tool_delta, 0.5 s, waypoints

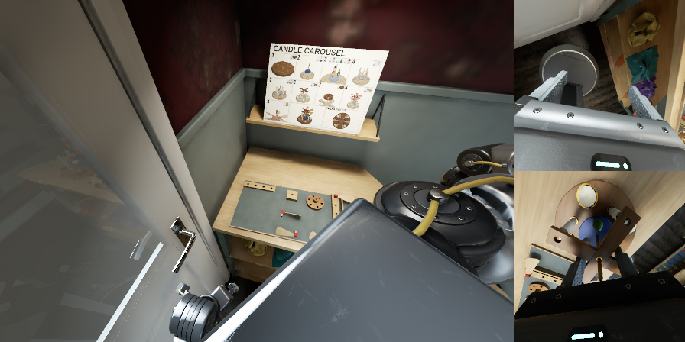R 583 603 322, -4 100 -6, 52 -4 -85, 52. L -111 689 91, 9 97 24, 72 -23 66, 110. Base. Head -38 47. Camera 749, 0 73 69, 100 0 0

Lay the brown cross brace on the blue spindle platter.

R502499519500500501490 L500500500 B500500500
